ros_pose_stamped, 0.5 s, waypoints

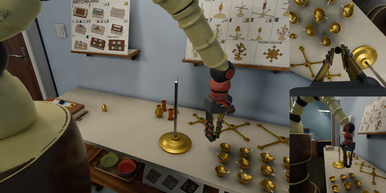R 446 -544 81, 0 0 -100, -50 87 0, 24. Base. Camera -246 -476 593, 85 28 -45, 28 -96 -5
pose: {position: {x: 0.4460, y: -0.5436, z: 0.0808}, orientation: {x: 0.256, y: -0.967, z: -0.002, w: 0.001}}
gripper: {position: 0.0240}
base: {forward: 0.0000, left: 0.0000, turn_left: 0.000}

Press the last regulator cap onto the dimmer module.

pose: {position: {x: 0.3964, y: -0.4852, z: 0.1465}, orientation: {x: 0.256, y: -0.967, z: -0.001, w: 0.001}}
gripper: {position: 0.0151}
